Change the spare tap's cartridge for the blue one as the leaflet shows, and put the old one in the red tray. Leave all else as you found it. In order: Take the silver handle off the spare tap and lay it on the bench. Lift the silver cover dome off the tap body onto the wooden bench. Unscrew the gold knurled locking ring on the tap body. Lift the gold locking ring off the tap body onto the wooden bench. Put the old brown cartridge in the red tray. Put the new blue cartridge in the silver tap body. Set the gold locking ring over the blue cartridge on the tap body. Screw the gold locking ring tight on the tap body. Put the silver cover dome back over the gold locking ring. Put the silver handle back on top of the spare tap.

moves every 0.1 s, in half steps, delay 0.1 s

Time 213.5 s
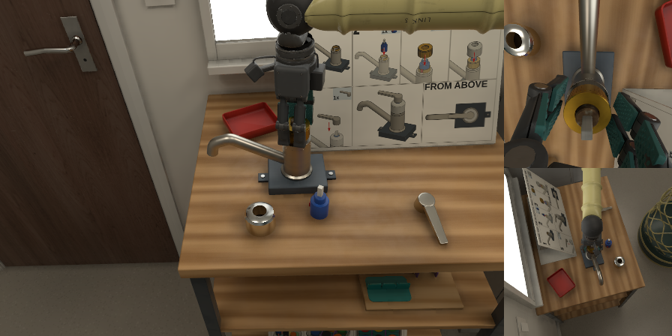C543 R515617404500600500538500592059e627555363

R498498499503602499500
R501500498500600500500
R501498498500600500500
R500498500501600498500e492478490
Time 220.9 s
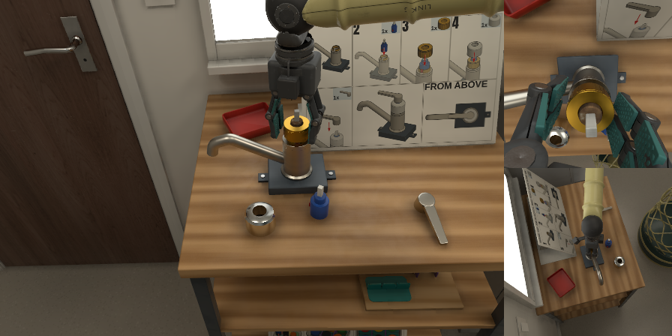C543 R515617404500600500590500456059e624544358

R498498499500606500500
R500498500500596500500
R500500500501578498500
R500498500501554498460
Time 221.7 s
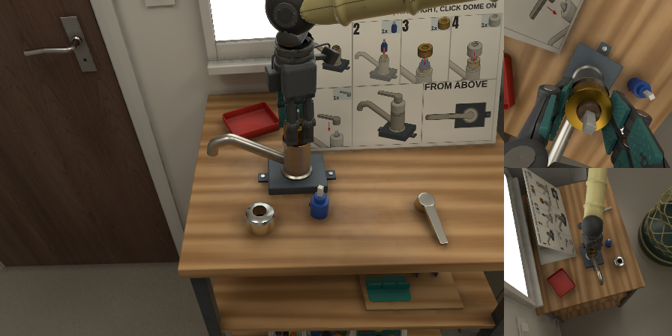C543 R514617404500600500518500402047e620534353

R501500498500450500490e511524512
R500500500500420500500
R500500500497402501500
R500500500497396501500
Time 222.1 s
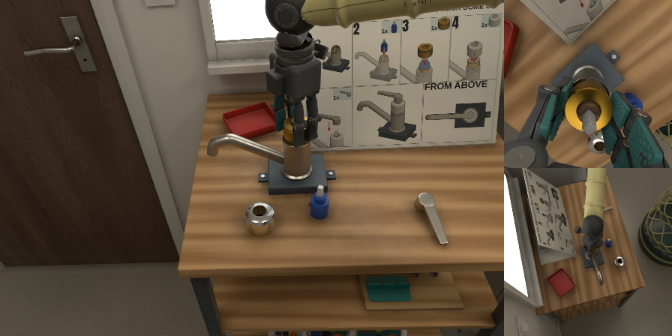C543 R515617404500600501559500419047e622538355

R499500502497394501500
R499500502497394501500
R499500502498394499500
R498500503498396499500
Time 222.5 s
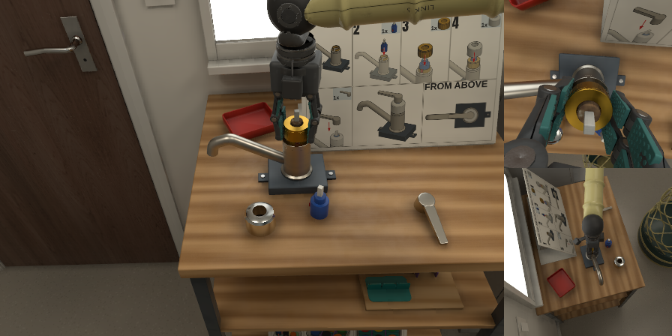C543 R515616404500600500599500486047e625544358

R498500503498398499500
R496500502500398500500
R496500502499398502500
R496500502499398502500
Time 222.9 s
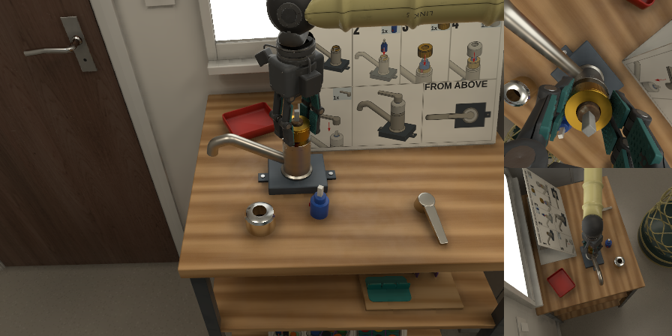C543 R515616404500600500580500560046e626550361

R496500502499396502500
R496500502499396502500
R494500501499398502500e505530510
R494500501497398501500
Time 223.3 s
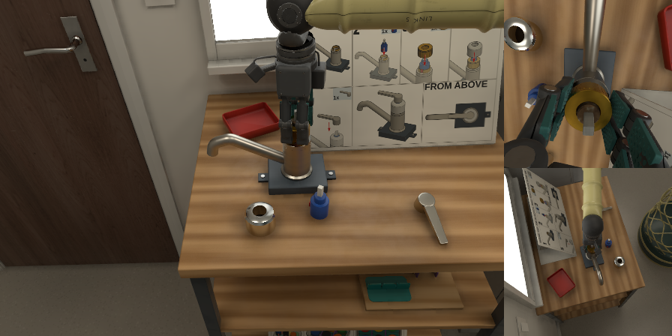C543 R515616404501600501515499599046e627555362

R496500500497398501500
R496500500496398502500
R496500500496398502500
R496500500497398501500
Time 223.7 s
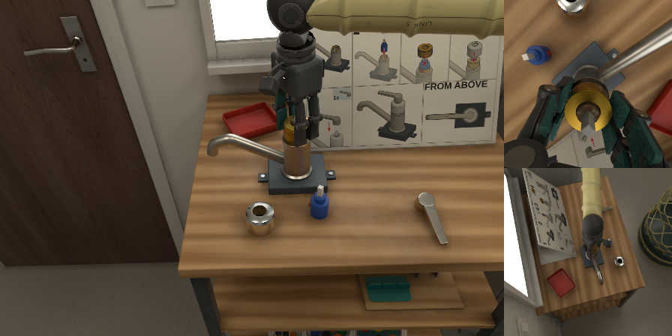C543 R515616404500600501441499581046e628560364

R496500500497396501500
R496500500496396500500
R497500501497398498500e496524507
R498500499500398500500
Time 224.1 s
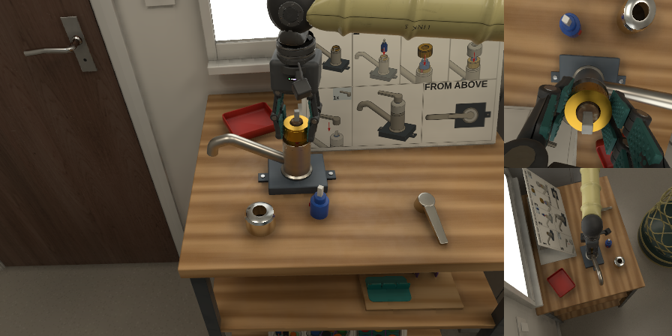C543 R515616404500600500401500516046e628564365

R498500499499408502500
R498500499498426499500
R498498499500452500500
R498494499500480500500
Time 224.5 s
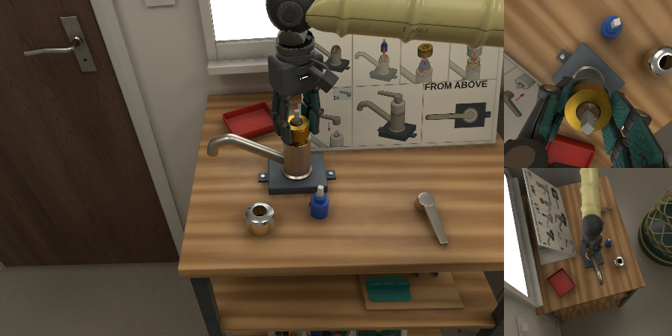C543 R515616404500600500411500454046e628568366

R500488500
R500486500
R500490500
R500494500
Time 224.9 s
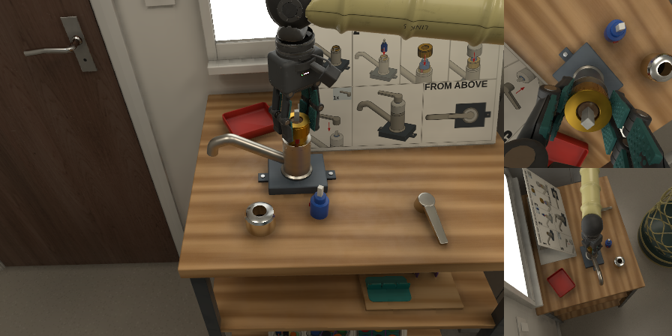C543 R515614404500600500413500450046e628567366

hold
R498498499
hold
R500484500
R500462500
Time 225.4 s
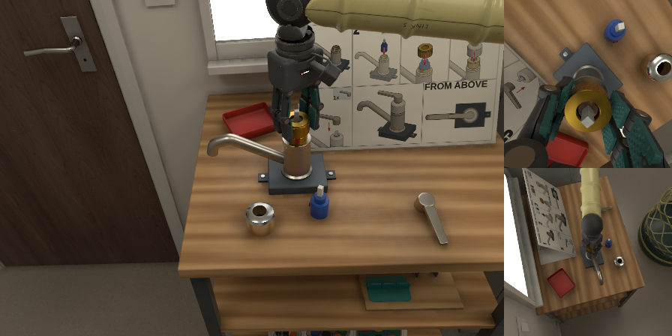C543 R515614404500600500413500450046e628567366

R501436498500510500500
R503416495500526500500
R518428490500548500500
R542462482501570498500e540478490
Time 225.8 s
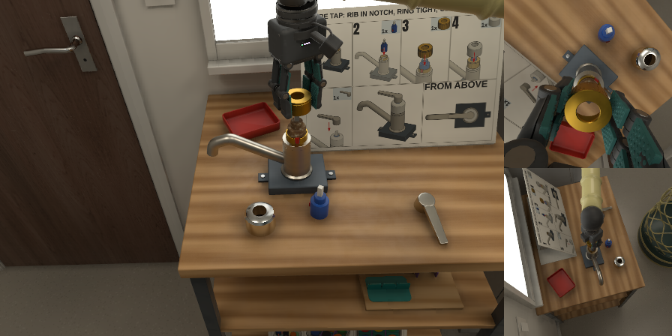C543 R516599404500600500407500464046e628560364

R553504480501582498500
R552536481500586500500
R546552480500588500500
R545554479500588500500
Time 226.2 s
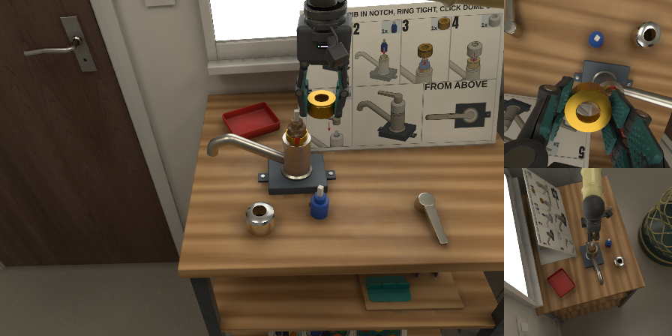C543 R527602400500600500403500526046e638557362

R546554480500586500500
R548556481500586500500
R546556480500586500500e550516492
R544556480500588500500
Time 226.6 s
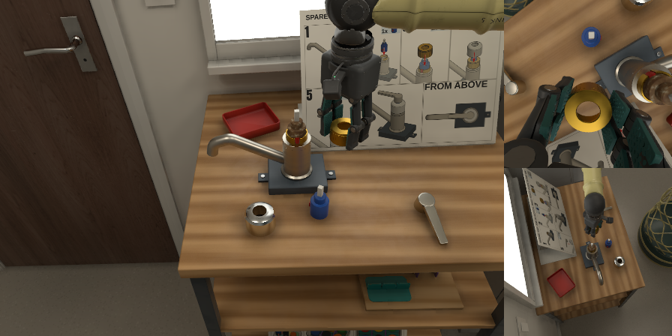C543 R537615395500600501441500580046e650558360

R545558482500586500500
R548560481500584500500
R541566481500570500500
R530572486500548500500
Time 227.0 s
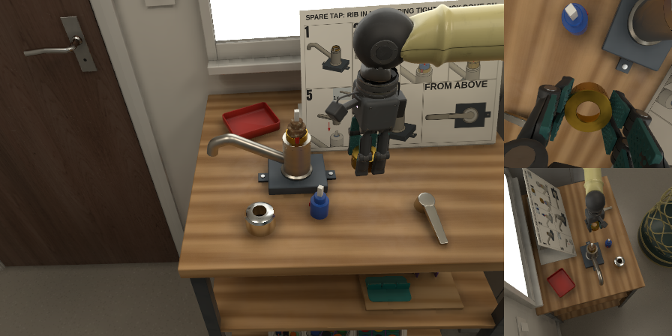C543 R548629391500600500501500600046e661561358

R517562492500526500500
R508542495e509524504
R502522497
hold
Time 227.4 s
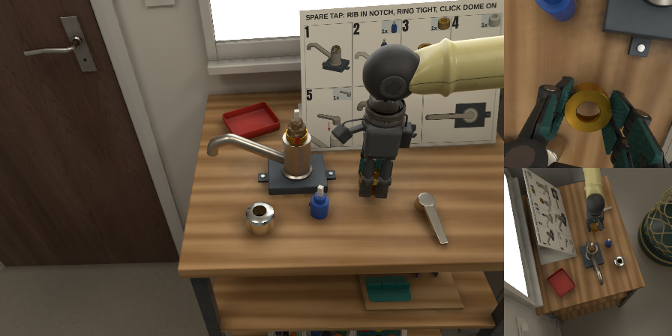C543 R551641390500600500518500598046e665566358

hold
hold
hold
R499510502
R497520501
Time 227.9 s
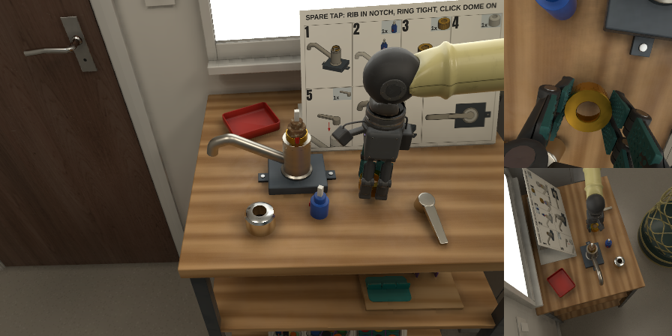C543 R551641390500600500518500598046e666567358

R498520499
R498514499500500500521
R500508500
hold
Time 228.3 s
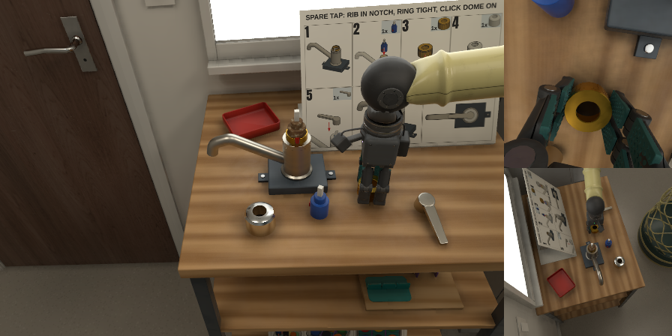C543 R551646390500600500518500598047e665569359

hold
hold
hold
R497468501
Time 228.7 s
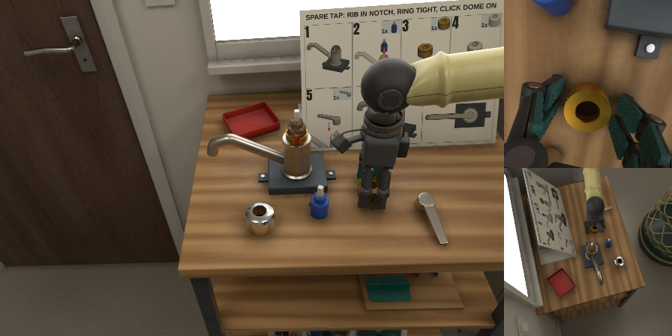C543 R551646390500600500518500598067e665569359

R492434502502502501480
R477412506507512504500
R461408516512524508500
R444410524516536513500e474458495
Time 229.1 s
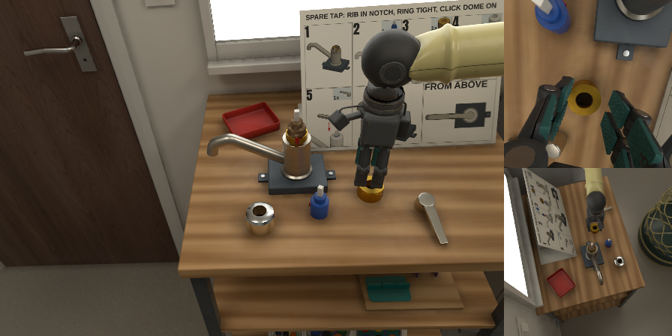C543 R547631391497600504524497597047e664563358

R435416527520546517500e471462498
R433418530521548523500
R431416529520548527500
R431418529518548528500
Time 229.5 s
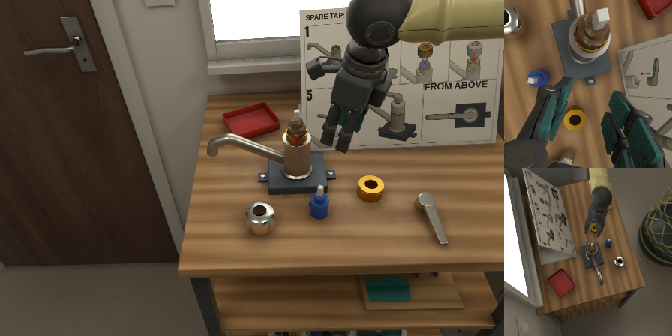C543 R533612398486597520556491582047e658554357

R428422530518546528500
R427446532514540526500
R429476528511530524500
R454524520507516514500e471514512
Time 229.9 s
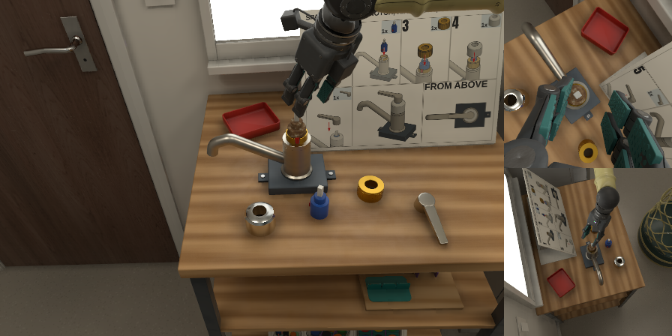C543 R518598404477590536581498559047e649545356

R482556510e491528513
R497558501
R501540498502500501500
R499520497
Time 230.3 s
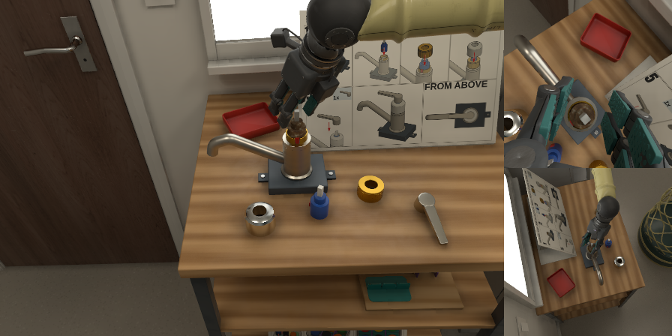C543 R514608406475589539584500555047e645549358

R498506499
R500500500
hold
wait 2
R503498499500500500460
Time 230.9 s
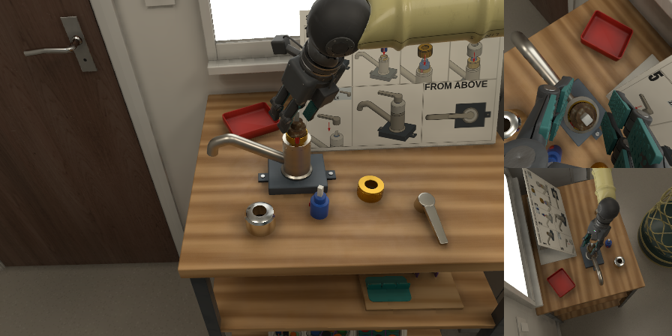C543 R514609406475588539584500555047e645550358

R503498499500500500460
R501500498500500500460
R498500499500500500478
R500496500
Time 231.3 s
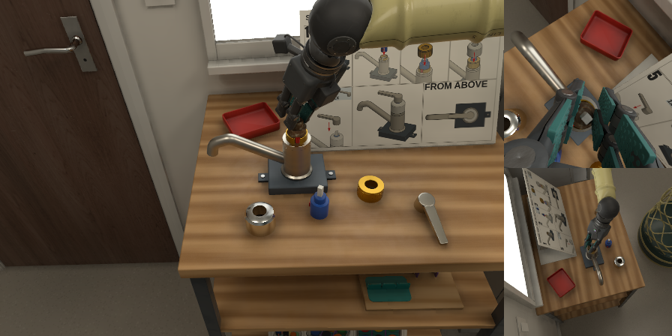C543 R514609406475588539584500555021e646550358

R500478500
R498454503
R489434517
R479430536
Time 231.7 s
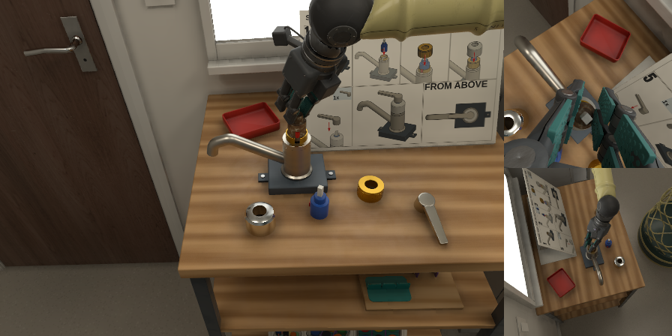C543 R514604406474589539584500555021e645548358

R467466559
R458508580500502500500
R455536588e435536523
R455544585e435542523
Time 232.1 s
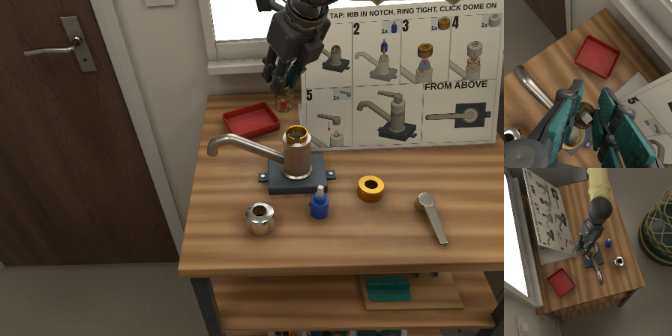C543 R507596419475589538584500554021e635547359

R456544583503502502500e433538519
R456544583e430540517
R454546582e426546515
R458550580
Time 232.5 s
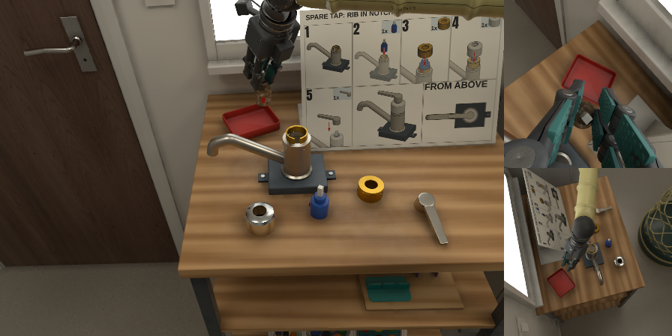C543 R498606438475589538585500553021e620556363

R465560565
R474566548
R487556527
R496538509502502501500
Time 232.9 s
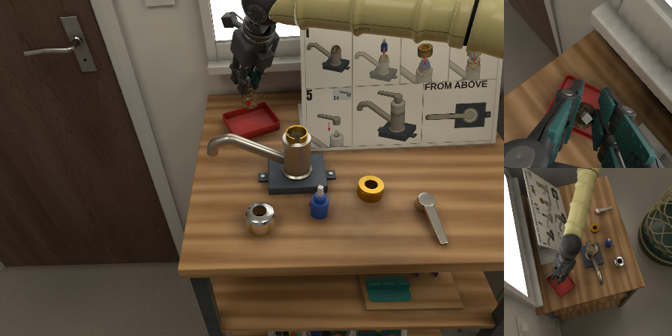C543 R490619452475589539585500553021e605567365

R500518500
hold
hold
hold
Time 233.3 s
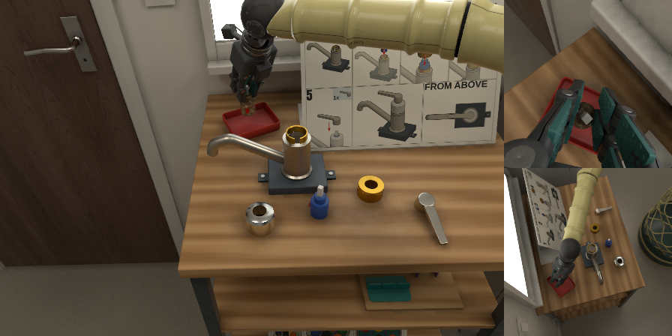C543 R489624454475588540585500553021e604569366

R500516500
R500532500
R500536500
R500528500
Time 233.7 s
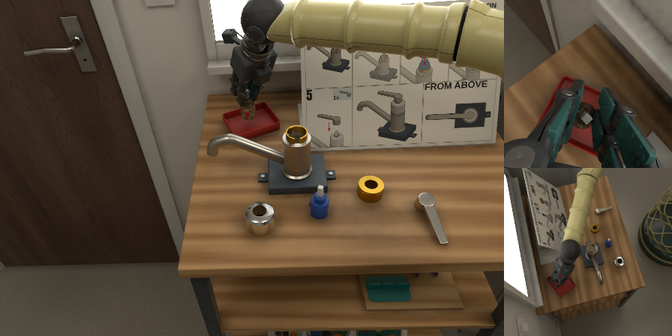C543 R489628454475588539585500553021e604571366

R499518497
R498514499500500500522
R500508500
hold
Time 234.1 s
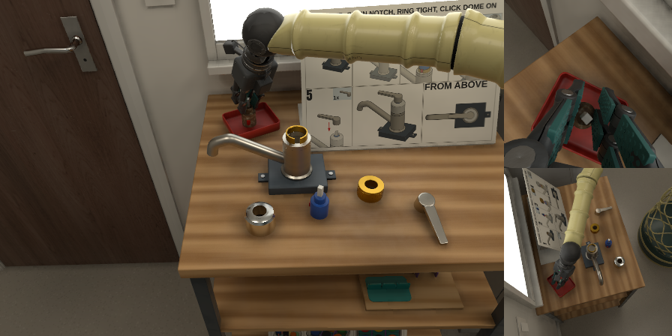C543 R489633454475588540585500553022e604573367

hold
hold
hold
R500470500
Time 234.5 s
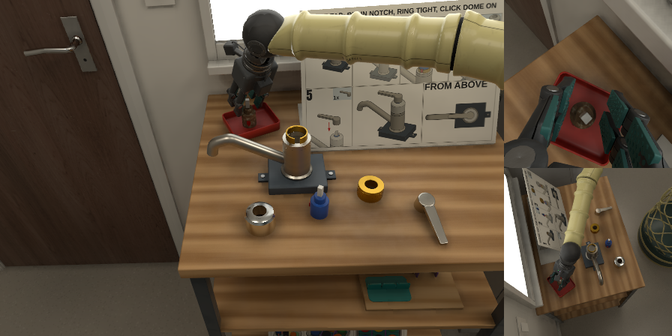C543 R489633454475588540585500553043e604573367

R502438494500500500504
R511422472499498497500
R525428447497494493500
R536452426494490491500
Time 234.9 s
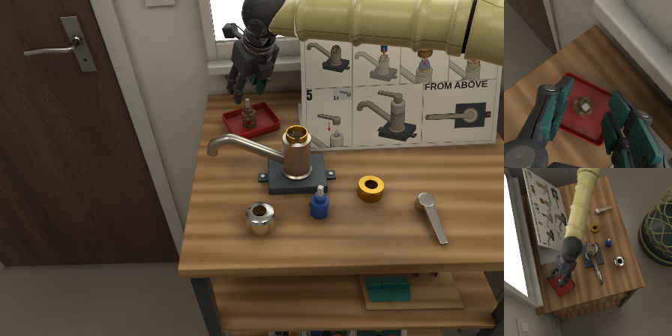C543 R491621449476589539584499554047e606567366

R541474410490488486500
R544484402486484484500
R545486401485482483500
R547486402483480482500
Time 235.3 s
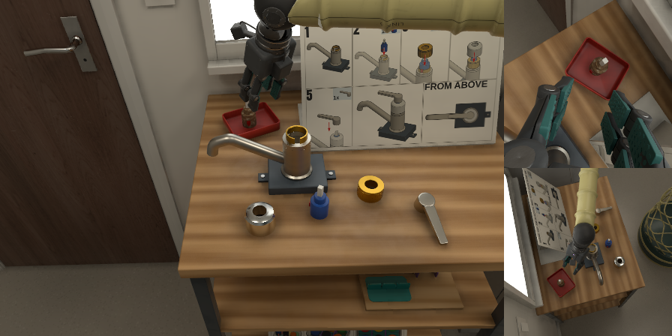C543 R500614430481593531578495562047e619558364

R545486401483480482500e542484494
R545486401482480484500
R544484402482480484500
R544484402482480484500
